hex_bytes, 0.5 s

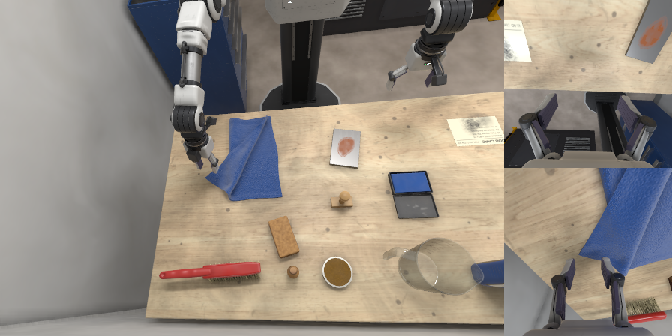R -246 735 366, -5 99 -15, 96 0 -29, 45. L 378 645 547, 0 100 0, -100 0 0, 96. Camera 804, -12 90 43, 99 13 0

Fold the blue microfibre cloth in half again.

7757BF8508007F98308897FC7FF7FE800800800000
